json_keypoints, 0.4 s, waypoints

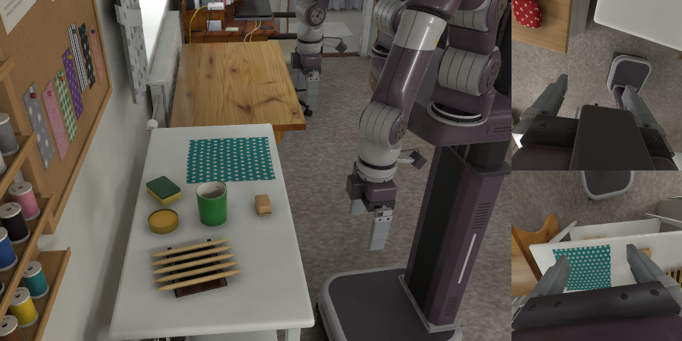R 320 -125 262, 0 -1 -100, 0 100 -1, 94. L 336 415 228, 0 -1 -100, 0 -100 1, 94. Base. Camera 657 1081 833, -13 -82 -56, -99 16 -1
{"right": {"points": [319.9, -124.6, 381.6, 320.4, -182.3, 261.9, 320.3, -68.3, 261.3]}, "left": {"points": [336.1, 415.7, 348.0, 336.5, 358.0, 228.3, 336.5, 472.0, 227.6]}, "base": [0.0, 0.0, 0.000]}

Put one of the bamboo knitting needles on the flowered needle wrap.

{"right": {"points": [326.3, -129.9, 379.1, 326.0, -187.0, 259.2, 326.0, -73.0, 259.1]}, "left": {"points": [342.5, 410.5, 348.0, 342.2, 353.4, 228.0, 342.2, 467.4, 227.9]}, "base": [66.8, -52.4, -0.050]}
